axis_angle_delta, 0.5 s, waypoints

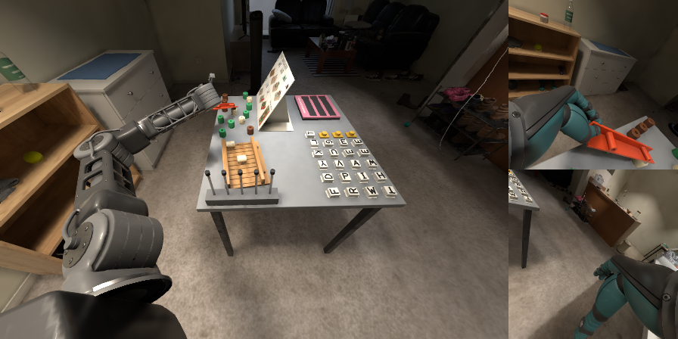R 433 -365 162, 0 0 -100, 100 0 0, 96, tips 15 -12 123, 21 106 124, 4 106 125, -13 107 122. L 348 844 147, 56 55 -63, 77 -61 15, 0, tips 15 -39 124, 24 -51 125, 6 -53 126, -10 -43 56. Base. Head 63 49. Camera 195 70 556, 30 59 -75, 89 -45 0

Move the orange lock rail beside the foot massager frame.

right position: 0.0 0.0 0.0
left position: -2.1 -3.2 -0.2; rotation: -0.22 -0.58 -0.79 1.7; thumb: 0.6 -3.4 -1.8; index: -0.7 2.1 -1.1; middle: -0.1 1.7 -1.0; ring: 0.0 0.0 0.0
base: 0.0 0.0 0.0
head: -0.1 0.0
